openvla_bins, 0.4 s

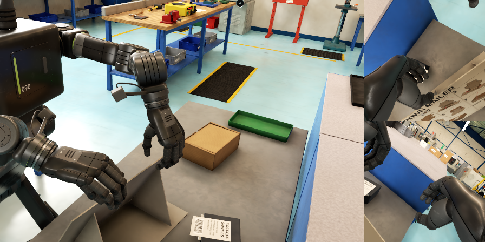R -142 148 646, 37 82 44, 92 -27 -29, 28, tips 15 26 124, 21 69 126, 4 68 126, -12 69 122, -27 70 109. L -69 92 817, -30 73 61, -70 -60 38, 31, tips 15 -24 124, 21 -70 125, 4 -70 125, -13 -70 122, -28 -72 109. Base. Camera 776, 8 -88 -46

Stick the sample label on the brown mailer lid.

128 128 128 128 128 128 75 128 128 128 128 128 128 128 128 128 128 128 128 128 128 128 106 154 153 128 128 128 53 128 125 127 128 130 128 128 129 128 128 129 128 128 129 128 128 128 128
